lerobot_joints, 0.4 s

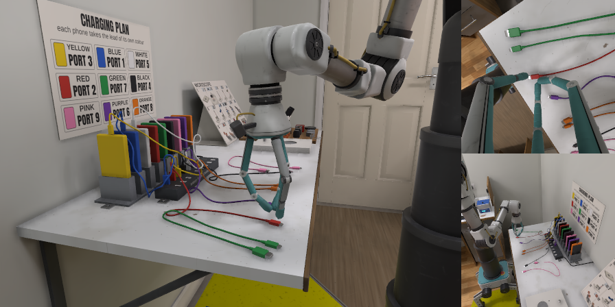R joints 10 14 -60 111 19 -106 120, 307 15 35, -7 -2 -100, 57 -82 -2, 16, tips 0 -31 199, 5 2 199, -5 2 198. Torso joints 520. Base. Camera 214 562 286, 30 -92 -25, -95 -30 -2
{"j1.pos": 9.6, "j2.pos": 13.9, "j3.pos": -60.1, "j4.pos": 111.1, "j5.pos": 18.7, "j6.pos": -105.6, "j7.pos": 119.8, "grip.pos": 9, "thumb_x.pos": 0.0, "thumb_y.pos": -31.4, "thumb_z.pos": 199.5, "index_x.pos": 5.2, "index_y.pos": 1.8, "index_z.pos": 198.6, "middle_x.pos": -5.2, "middle_y.pos": 2.0, "middle_z.pos": 198.4, "t1.pos": 519.7, "forward.pos": 0.0, "left.pos": 0.0, "turn_left.pos": 0.0}

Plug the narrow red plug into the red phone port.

{"j1.pos": 13.9, "j2.pos": 17.3, "j3.pos": -66.3, "j4.pos": 112.2, "j5.pos": 21.5, "j6.pos": -102.9, "j7.pos": 106.0, "grip.pos": 7, "thumb_x.pos": 0.0, "thumb_y.pos": -31.0, "thumb_z.pos": 199.0, "index_x.pos": 3.1, "index_y.pos": 1.4, "index_z.pos": 198.4, "middle_x.pos": -3.1, "middle_y.pos": 1.4, "middle_z.pos": 198.2, "t1.pos": 519.4, "forward.pos": -0.1, "left.pos": 0.0, "turn_left.pos": 0.0}
